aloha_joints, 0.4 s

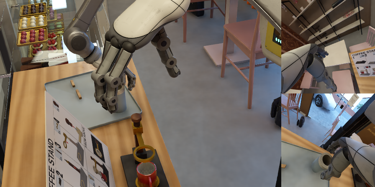R joints 60 86 -105 81 -54 77 20, 383 -524 102, 0 0 -100, -86 50 0, 80, tips 11 3 134, 26 99 136, 7 99 136, -11 44 71. L joints 88 44 -43 106 66 -109 69, 663 94 566, 0 0 -100, -100 0 0, 104, tips 9 10 133, 25 -112 135, 7 -113 135, -11 -113 131. Torso joints 892. Base. Camera 921 519 899, -42 -69 -58, -83 56 -7
[1.537, 0.761, -0.751, 1.842, 1.150, -1.899, 1.204, 1.00, 0.009, 0.010, 0.133, 0.025, -0.112, 0.135, 0.007, -0.113, 0.135, -0.011, -0.113, 0.131, 1.051, 1.500, -1.833, 1.421, -0.947, 1.352, 0.357, 0.77, 0.011, 0.003, 0.134, 0.026, 0.099, 0.136, 0.007, 0.099, 0.136, -0.011, 0.044, 0.071, 0.892, 0.000, 0.000, 0.000]

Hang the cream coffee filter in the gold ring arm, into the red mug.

[1.537, 0.760, -0.751, 1.841, 1.150, -1.899, 1.204, 1.00, 0.009, 0.010, 0.133, 0.025, -0.112, 0.135, 0.007, -0.113, 0.135, -0.011, -0.113, 0.131, 1.052, 1.500, -1.833, 1.421, -0.947, 1.352, 0.357, 0.72, 0.011, 0.006, 0.134, 0.026, 0.095, 0.136, 0.007, 0.094, 0.136, -0.011, 0.044, 0.072, 0.892, 0.000, 0.000, 0.000]
